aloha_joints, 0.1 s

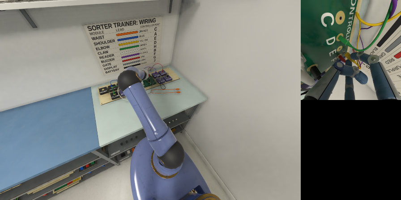R joints -16 51 -38 89 -21 -5 56, 756 -188 73, 72 -41 -56, 48 -29 83, 17, tips 0 27 99, 11 1 143, -11 -1 143. Torso joints 454. Base. Camera 9 117 654, 57 -28 -77, -44 -90 0
[-0.273, 0.888, -0.664, 1.553, -0.371, -0.091, 0.975, 0.12, 0.000, 0.027, 0.099, 0.011, 0.001, 0.143, -0.011, -0.001, 0.143, 0.454, 0.000, 0.000, 0.000]

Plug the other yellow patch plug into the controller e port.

[-0.316, 0.920, -0.719, 1.560, -0.351, -0.102, 0.976, 0.01, 0.000, 0.027, 0.099, -0.003, -0.002, 0.135, 0.004, -0.001, 0.136, 0.454, 0.000, 0.000, 0.000]
